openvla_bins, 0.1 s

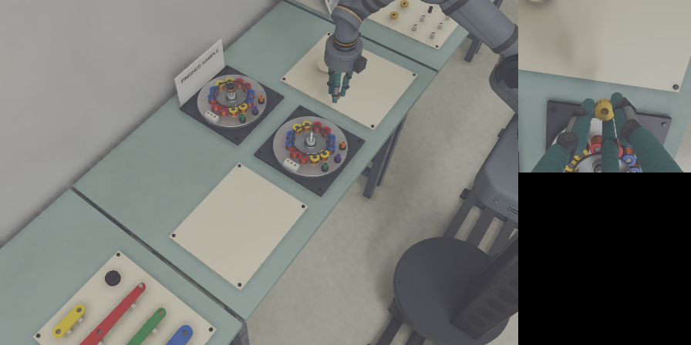R 235 -240 1451, 3 54 84, 97 -21 11, 26. Base. Camera 2035, -2 -55 -84

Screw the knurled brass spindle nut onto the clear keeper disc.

119 139 117 128 121 117 35 128 128 128
